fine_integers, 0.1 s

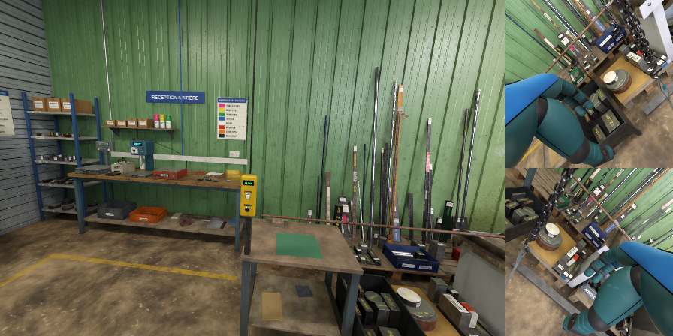R 448 -219 182, 0 0 -100, 100 9 0, 65, tips 15 6 125, 22 87 125, 4 87 125. L 443 195 171, 0 0 -100, -100 1 0, 61, tips 15 -9 124, 21 -85 126, 4 -85 125. Base. Camera -305 1178 653, 97 13 -18, 14 -99 4
44774,-21900,18217,21166,23182,-67,6525,1500,648,12485,2150,8658,12534,442,8689,12533,44319,19472,17133,-22125,22274,-49,6065,1511,-909,12443,2120,-8498,12582,380,-8451,12524,0,0,0

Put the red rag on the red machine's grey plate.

44713,-21902,18255,21170,23192,-39,6525,1500,648,12485,2150,8658,12534,442,8689,12533,44253,19469,17165,-22117,22258,-28,6065,1512,-909,12443,2120,-8498,12582,380,-8451,12524,-59,5949,3
